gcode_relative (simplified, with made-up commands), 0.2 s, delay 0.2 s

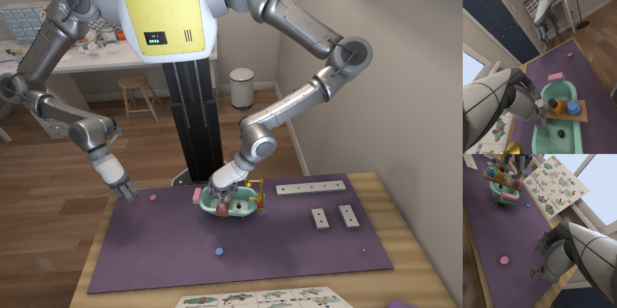R 446 -194 121, 0 0 -100, 82 57 0, 39, tips 14 23 134, 26 78 135, 7 79 135, -11 44 71. L 505 132 135, 2 -3 -100, -34 94 -3, 9, tips 17 -33 122, 18 -68 124, 7 -48 70, -11 -46 61. Base. Camera 947 163 780, -69 1 -72, 6 100 -5

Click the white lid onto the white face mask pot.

T1 G91 G1 X0.0 Y0.0 Z0.0 A0.0 B0.0 C0.0 S39.5
T2 G91 G1 X0.3 Y-1.1 Z-1.5 A0.0 B0.0 C0.0 S0.0
